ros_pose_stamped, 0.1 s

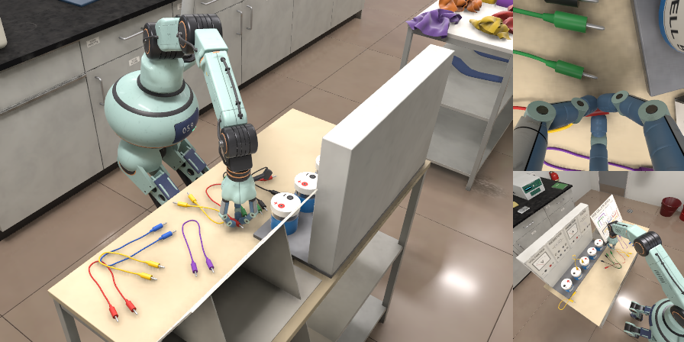R 483 -410 23, 0 -1 -100, 56 -83 0, 8, tips 0 -9 144, 9 2 143, -14 9 147. Base. Camera 1004 -1303 984, -37 70 -61, 88 48 2
pose: {position: {x: 0.4833, y: -0.4099, z: 0.0229}, orientation: {x: 0.956, y: 0.292, z: -0.001, w: 0.002}}
gripper: {position: 0.0076}
thumb: {thumb_x: 0.0000, thumb_y: -0.0094, thumb_z: 0.1443}
index: {index_x: 0.0089, index_y: 0.0018, index_z: 0.1433}
middle: {middle_x: -0.0145, middle_y: 0.0088, middle_z: 0.1468}
base: {forward: 0.0000, left: 0.0000, turn_left: 0.000}

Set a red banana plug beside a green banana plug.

pose: {position: {x: 0.4840, y: -0.4092, z: 0.0189}, orientation: {x: 0.956, y: 0.293, z: -0.001, w: 0.002}}
gripper: {position: 0.0000}
thumb: {thumb_x: 0.0000, thumb_y: -0.0050, thumb_z: 0.1421}
index: {index_x: 0.0030, index_y: 0.0022, index_z: 0.1409}
middle: {middle_x: -0.0032, middle_y: 0.0013, middle_z: 0.1409}
base: {forward: -0.0001, left: 0.0000, turn_left: 0.000}
